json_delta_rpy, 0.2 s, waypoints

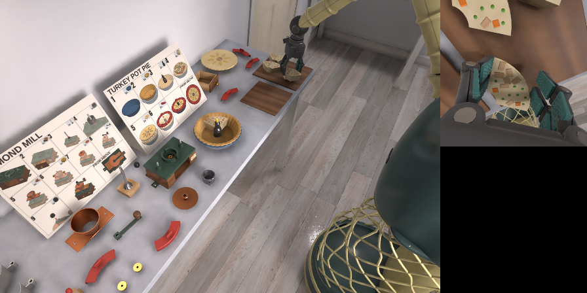R 748 -381 919, 0 0 -100, -70 -71 0, 71. Base. Camera 314 902 1822, 37 -55 -75, -83 -56 0

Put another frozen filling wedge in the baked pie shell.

{"arm": {"position": {"x": 0.7, "y": 2.4, "z": 20.6}, "grip": 0.59}}
